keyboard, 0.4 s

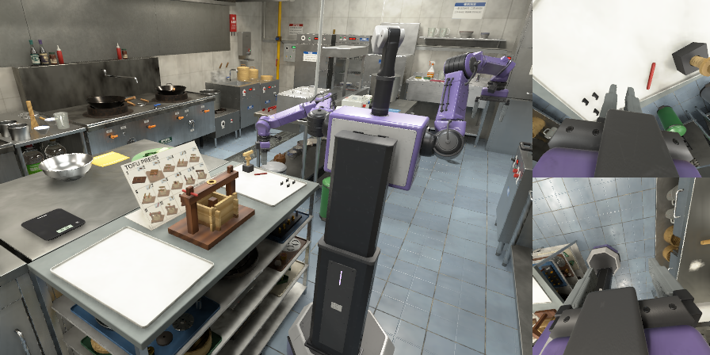R 990 347 1451, 0 100 0, 85 0 -52, 94. L 0 684 1710, 0 100 -1, -17 1 98, 18. Base. Camera 805, 1 42 91, 100 -2 0

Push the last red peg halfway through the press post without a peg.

L> d16 f47 w60 q5
